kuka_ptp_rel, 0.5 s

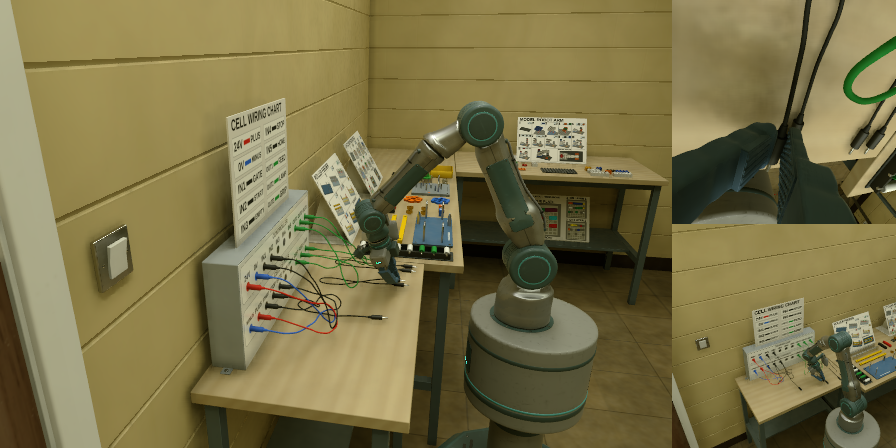R joints -12 18 121 -23 61 -155, 407 -4 45, -22 -39 -89, 7 -92 38, 8. Torso joints 28. Base. Camera 125 1365 716, 30 -89 -34, -95 -32 0

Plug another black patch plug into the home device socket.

PTP_REL {A1 2.03, A2 1.96, A3 -17.57, A4 13.77, A5 18.50, A6 13.47}
GRIP(4.4)
